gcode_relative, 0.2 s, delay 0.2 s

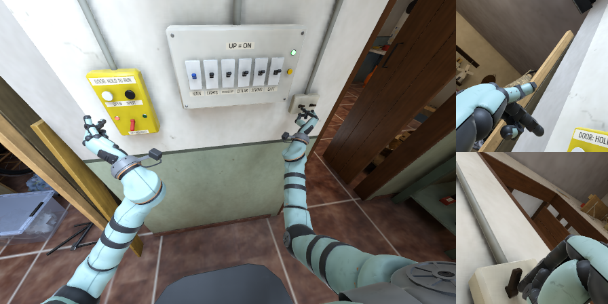R 600 -410 1193, 97 -4 26, -17 -82 54, 0, tips 18 37 67, 15 38 104, 5 37 62. L 467 241 1279, 97 14 22, 24 -79 -56, 0, tips 42 -74 76, 13 -45 106, 5 -37 62. Camera 89 -14 1500, 71 -12 -69, -16 -99 0

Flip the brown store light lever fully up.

T1 G91 G1 X-2.9 Y-0.2 Z0.4
T2 G91 G1 X0.6 Y-0.5 Z-0.4
T2 M100 (thumb) 1.0 -1.0 1.0
T2 M100 (index) -0.2 1.0 -0.7
